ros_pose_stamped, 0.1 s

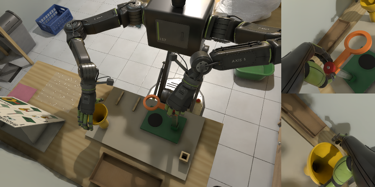R 566 -195 147, 1 1 -100, 98 19 1, 96, tips 15 -29 113, 21 122 113, 4 123 114, -13 123 111, -29 119 90. L 444 143 240, 0 0 -100, -95 32 0, 24, tips 16 -28 124, 23 -66 125, 6 -67 125, -10 -41 63, -21 -39 57. Base. Camera 777 244 947, -42 -31 -85, -42 90 -12
right_pose: {position: {x: 0.5656, y: -0.1952, z: 0.1470}, orientation: {x: 0.637, y: 0.771, z: 0.005, w: 0.001}}
right_gripper: {position: 0.0960}
right_thumb: {thumb_x: 0.0152, thumb_y: -0.0290, thumb_z: 0.1133}
right_index: {index_x: 0.0212, index_y: 0.1222, index_z: 0.1135}
right_middle: {middle_x: 0.0042, middle_y: 0.1228, middle_z: 0.1145}
right_ring: {ring_x: -0.0125, ring_y: 0.1233, ring_z: 0.1112}
right_little: {little_x: -0.0289, little_y: 0.1191, little_z: 0.0902}
left_pose: {position: {x: 0.4443, y: 0.1429, z: 0.2401}, orientation: {x: 0.583, y: -0.813, z: 0.001, w: 0.001}}
left_gripper: {position: 0.0244}
left_thumb: {thumb_x: 0.0161, thumb_y: -0.0275, thumb_z: 0.1235}
left_index: {index_x: 0.0234, index_y: -0.0665, index_z: 0.1249}
left_middle: {middle_x: 0.0064, middle_y: -0.0673, middle_z: 0.1247}
left_ring: {ring_x: -0.0096, ring_y: -0.0406, ring_z: 0.0633}
left_little: {little_x: -0.0211, little_y: -0.0393, little_z: 0.0570}
base: {forward: 0.0000, left: 0.0000, turn_left: 0.000}

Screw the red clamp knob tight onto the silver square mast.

right_pose: {position: {x: 0.5655, y: -0.1950, z: 0.1471}, orientation: {x: 0.637, y: 0.771, z: 0.006, w: 0.001}}
right_thumb: {thumb_x: 0.0150, thumb_y: -0.0293, thumb_z: 0.1134}
right_index: {index_x: 0.0211, index_y: 0.1220, index_z: 0.1132}
right_middle: {middle_x: 0.0042, middle_y: 0.1230, middle_z: 0.1144}
right_ring: {ring_x: -0.0126, ring_y: 0.1233, ring_z: 0.1113}
right_little: {little_x: -0.0289, little_y: 0.1195, little_z: 0.0906}
left_pose: {position: {x: 0.4440, y: 0.1423, z: 0.2407}, orientation: {x: 0.502, y: -0.865, z: 0.000, w: 0.002}}
left_gripper: {position: 0.0088}
left_thumb: {thumb_x: 0.0180, thumb_y: -0.0548, thumb_z: 0.1138}
left_index: {index_x: 0.0214, index_y: -0.0499, index_z: 0.1199}
left_middle: {middle_x: 0.0053, middle_y: -0.0510, middle_z: 0.1187}
left_ring: {ring_x: -0.0096, ring_y: -0.0406, ring_z: 0.0613}
left_little: {little_x: -0.0206, little_y: -0.0398, little_z: 0.0551}
base: {forward: 0.0001, left: 0.0002, turn_left: 0.000}
